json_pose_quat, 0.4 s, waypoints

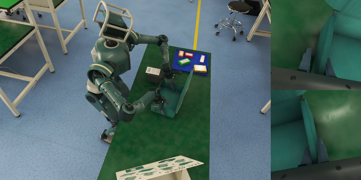R 479 -128 32, 44 -1 -90, -3 -100 -1, 9. L 493 138 30, 44 0 -90, 0 -100 0, 21. Base. Camera 546 -976 1215, -21 62 -76, 93 35 3
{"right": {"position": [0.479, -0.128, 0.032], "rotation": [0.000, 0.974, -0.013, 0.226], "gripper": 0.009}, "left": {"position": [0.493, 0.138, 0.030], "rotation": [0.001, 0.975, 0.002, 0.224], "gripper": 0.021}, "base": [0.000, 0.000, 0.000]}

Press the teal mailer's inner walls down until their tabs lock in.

{"right": {"position": [0.479, -0.130, 0.029], "rotation": [0.003, 0.975, -0.011, 0.224], "gripper": 0.000}, "left": {"position": [0.495, 0.145, 0.023], "rotation": [-0.001, 0.974, 0.004, 0.227], "gripper": 0.020}}
